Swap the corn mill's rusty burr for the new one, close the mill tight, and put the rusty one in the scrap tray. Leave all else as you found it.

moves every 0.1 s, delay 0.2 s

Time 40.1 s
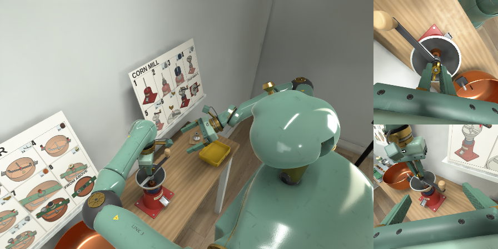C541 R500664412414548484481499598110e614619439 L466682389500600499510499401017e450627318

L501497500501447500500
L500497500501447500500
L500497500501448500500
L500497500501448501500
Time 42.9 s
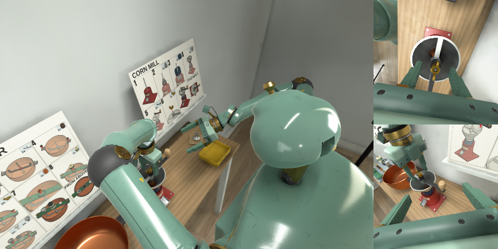C541 R500664412414548484481499598110e614618439 L463682387498600501421498561057e460594324

L500500499499552500500e488519494
L500500499499552500500
L500500499500552500500
L500499499500552500500
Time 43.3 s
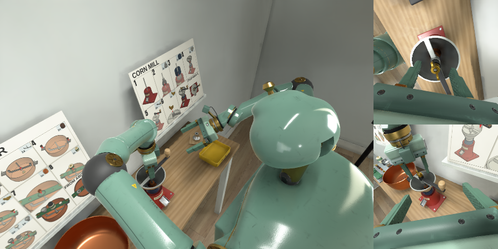C541 R500664412414548484481499598110e614619439 L462682388499600501473499596060e456600322

L501500499500552500500
L501500500500552501500
L501500500500552501500
L501500500500552500500
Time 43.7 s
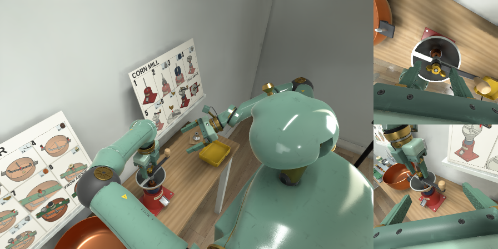C541 R500664412414548484481499598110e614619439 L462682389500600501549499587060e452608320

L500500500500552500500
L499500500500552500500
L500500499499552500500
L500500499500552501500
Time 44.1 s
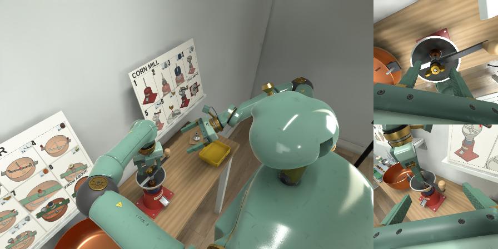C541 R500664412414548484481499598110e614619439 L463682390501600502597499526060e450615318

L500499500500552501500
L500499500500552500500
L501500500500552500500e501510499
L501500500500552501500
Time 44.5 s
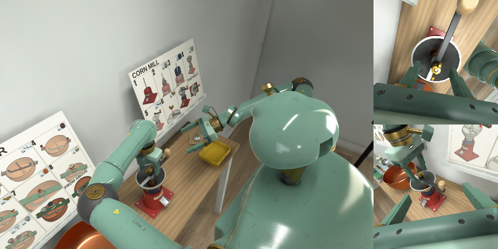C541 R500664412414548484481499598110e614619439 L464682390501600500586500450060e449621318

L501499500500552501500
L500500499500553500500
L500500499500553500500
L500500499500552500500
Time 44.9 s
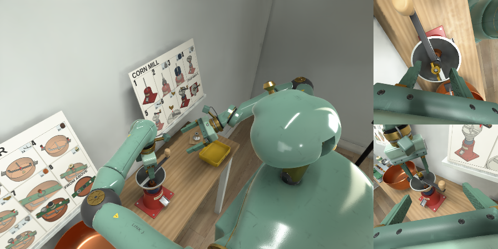C541 R500664412414548484481499598110e614618439 L466682389500600499525499403060e450626318

L501500500500552501500
L501500500500552501500
L501500500500552500500
L500500499500552500500
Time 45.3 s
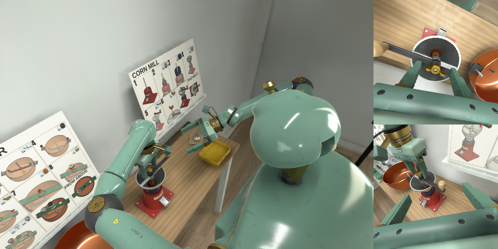C541 R500664412414548484481499598110e614618439 L466682388500600499448499415060e450632317

L500500499500552501500
L500499500500552501500
L500500500500552500500
L500500500500550500480
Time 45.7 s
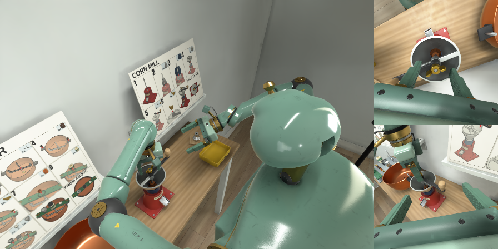C541 R500664412414548484481499598110e614618439 L465682387499600500403499477060e452637317

L500499500500540500500
L500499500500526500500
L500500500500513500500
hold
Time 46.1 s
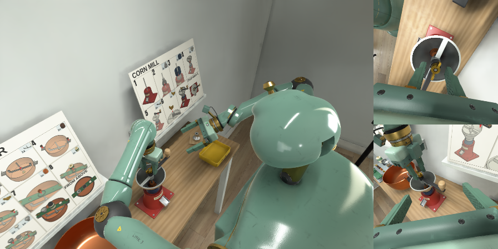C541 R500664412414548484481499598110e614618439 L463682387499600500412499547040e453641318

hold
L501499499500500500460
hold
hold
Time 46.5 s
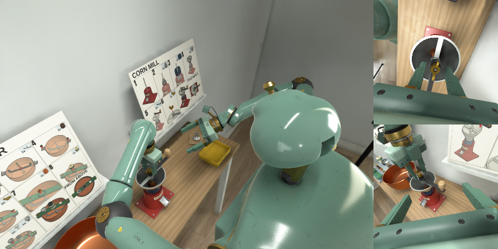C541 R500664412414548484481499598110e614618439 L463682387499600501418499557040e454642318

hold
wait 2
L500500499500490501500
L499500499500479500500
L500500499500466500500
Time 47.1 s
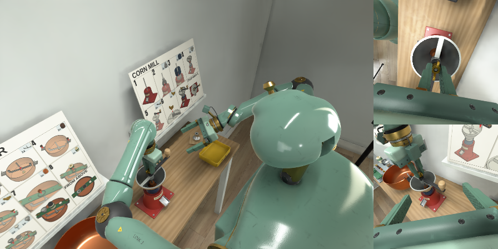C541 R500664412414548484481499598110e614618439 L463682387499600501418499557017e454642318

L500499499500454500500
L500499499500449500500
L500499499500448500500
L500499499500448500500
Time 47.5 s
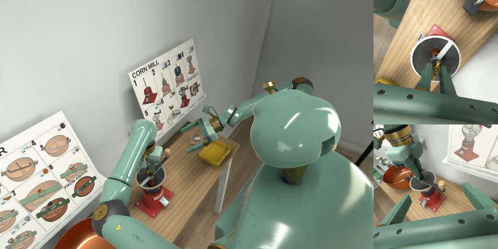C541 R500664412414548484481499598110e614618439 L464682387499600500401499511017e452638318

L500498499500448500500
L500498499500447500500
L500499499500447499500
L501499499500448499500
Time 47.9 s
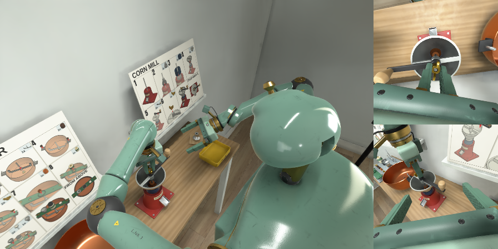C541 R500664412414548484481499598110e614618439 L465682387499600499422499437017e451633317

L501498499500448500500
L501499500500448500500
L501499500500448500500
L501499500500448500500
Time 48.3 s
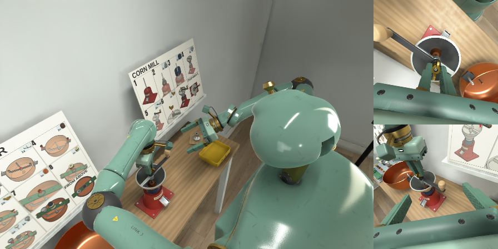C541 R500664412414548484481499598110e614618439 L466682389500600499491499400017e450627317

L501499499500448500500
L501499499501448500500
L500499500501448500500
L500499500500448499500
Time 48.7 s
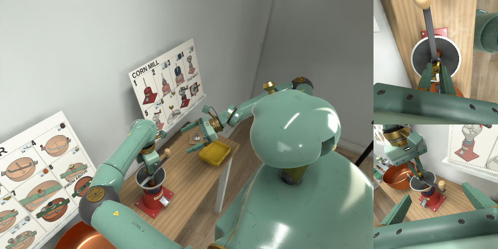C541 R500664412414548484481499598110e614618439 L465682390501600500564499424017e450622318

L501498500500448499500
L500498500500447500500
L500499500500447500500
L500499500501448500500
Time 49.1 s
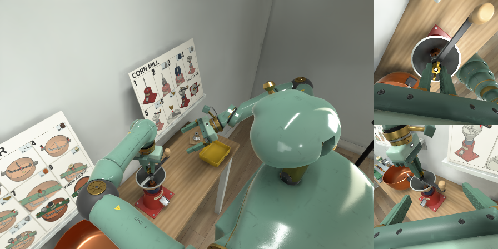C541 R500664412414548484481499598110e614618439 L464682390501600501600499492017e450616318

L500499500501448500500
L500499500500448500500
L500498500500448500500
L500498500501448500500
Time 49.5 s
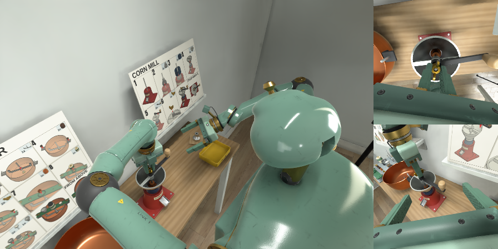C541 R500664412414548484481499598110e614618439 L463681390500600502575499566017e451610319

L500498499501448500500
L500499500500448500500e509483504
L500499500500448500500
L500498500500448500500
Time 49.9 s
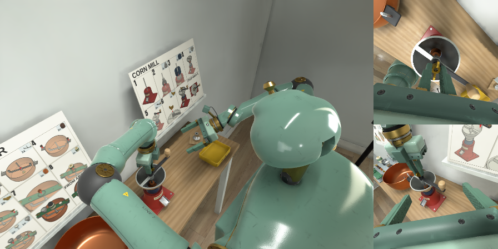C541 R500664412414548484481499598110e614618439 L462681388499600502506499600017e453604320

L500498500500450500500
L500499500500460500500
L500500499500473500500e512485506
L500499499501487500500
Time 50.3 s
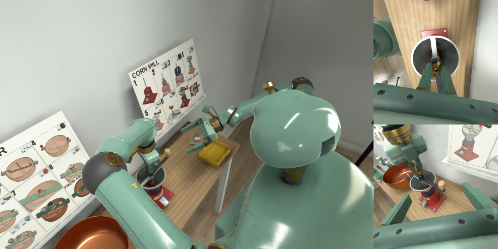C541 R500664412414548484481499598110e614618439 L463681387499600500434499575017e458597323

hold
L500500499
L500500500
hold
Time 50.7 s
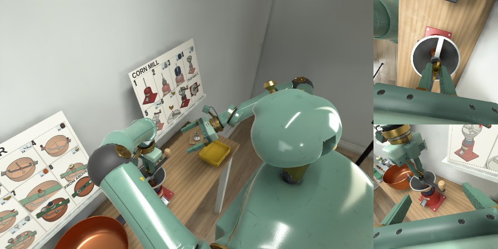C541 R500664412414548484481499598110e614618439 L463681387499600501417498556017e461593324

L500498499
L500496499
L500493499
L500490499
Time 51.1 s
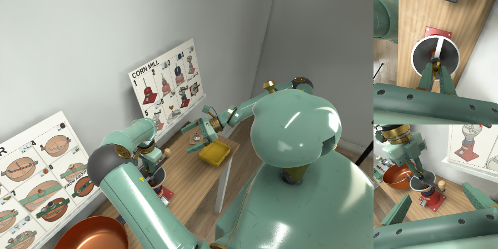C541 R500664412414548484481499598110e614618439 L463681387499600501418498557017e460593324

L500489499
L501489499
L501491500
L500494500
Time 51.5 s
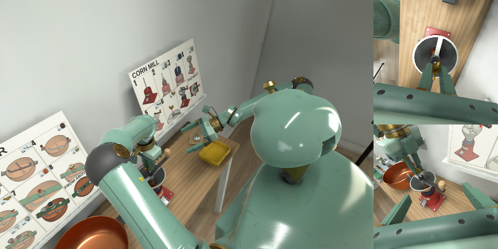C541 R500664412414548484481499598110e614618439 L463677387499600501418498557017e461591323

L500497498499501500500
L501498496500503500500
L502498492500507500500e499494495
L502498488500510500500
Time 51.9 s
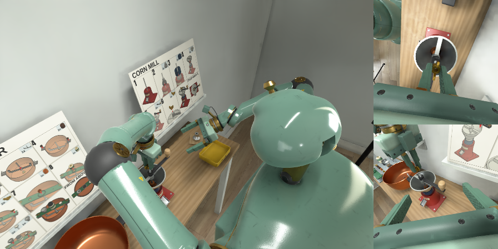C541 R500664412414548484481499598110e614618439 L463675386499600500418499558017e461590322

L504498483500513500500
L504498479500516500500
L505499477500518500500
L505500476499518500500
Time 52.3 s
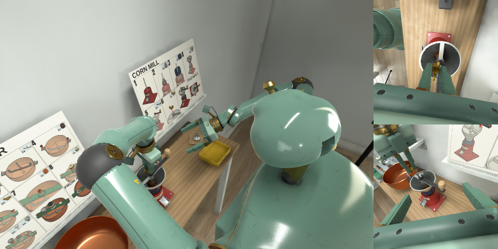C541 R500664412414548484481499598110e614618439 L464674381499600501429498571017e459587318

L505502474499518500500
L505504473499519500500
L505505473500519500500
L505504474500519500500
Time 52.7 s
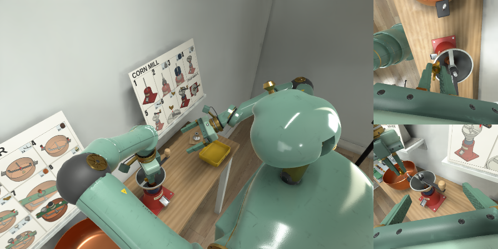C541 R500664412414548483481499598110e614618439 L466675370499600501452498588017e454585310

L506504474499518500500
L506505474499518500500
L505505474499518500500
L504505475500518500500
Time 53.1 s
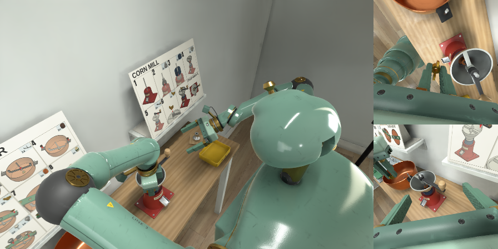C541 R500664412414548483481499598110e614618439 L468677359499600501479498598017e449585302

L505508477500519500500
L506513480499519500500
L505520486499518500500
L503527491500518500500
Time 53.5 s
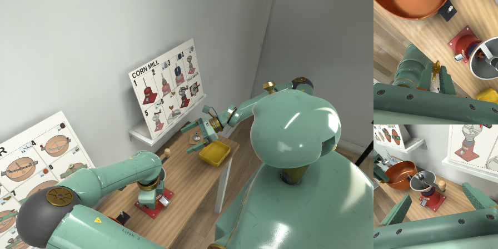C541 R500664412414548484481499598110e614618439 L470680349499600502507498600017e445588294

L502530493500518500500
L502531493500518500500e491531501
Re500501500 L503532494500518500500e490537499
L503533495500517500500
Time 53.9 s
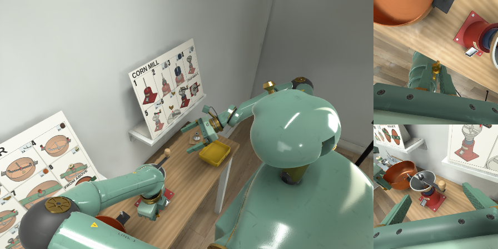C541 R500664412414548484481499598110e614618439 L471692346500600501534499594017e442596294

L501533496501513500500
L501535497501509500500e497533501
L500536498e498539499
L500537498
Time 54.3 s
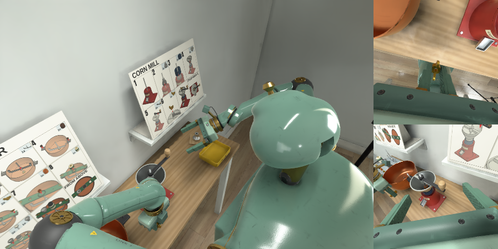C541 R500664412414548484481499598110e614619439 L472707344500600501555499584017e439610295

L500537499
L501535499
L501530499e503528499
L500523499e502527494
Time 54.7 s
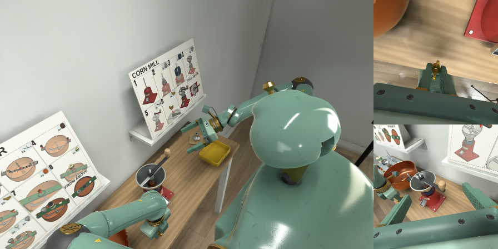C541 R500664412414548484481499598110e614619439 L472724344500600501556499583017e439625296

L499515500
L500509500
L501504501
L501502501
